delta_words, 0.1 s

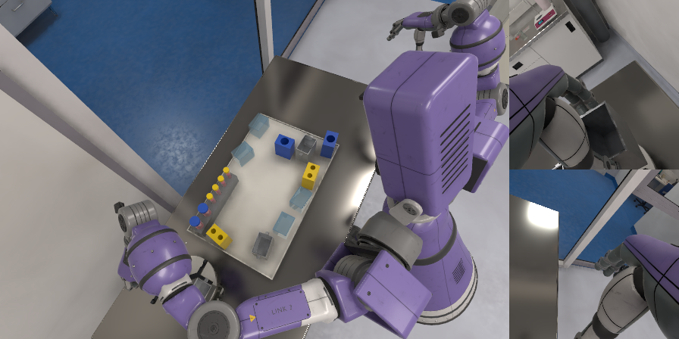R 410 747 748, 0 100 0, -56 0 83, 96, tips 15 -12 123, 21 106 124, 4 106 125, -12 107 122. L -390 805 81, 0 100 0, 47 0 88, 64, tips 14 -6 125, 24 -85 126, 6 -86 125, -10 -43 55. Base. Camera 1030, -10 91 41, 99 11 0

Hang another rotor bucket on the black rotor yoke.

R right 0t500500500i500500500m500500500r500500500 L right 0 tipaway 0 close 15t501471496i499515499m500516497r500500500 B500500500
